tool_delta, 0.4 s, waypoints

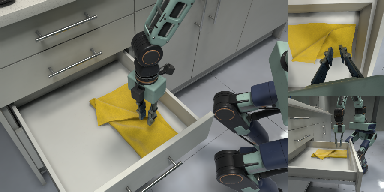R 11 727 539, 1 100 0, 78 -1 -63, 24. Camera 1302, 0 76 65, 100 0 0

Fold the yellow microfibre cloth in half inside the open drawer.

R474451506500499557500
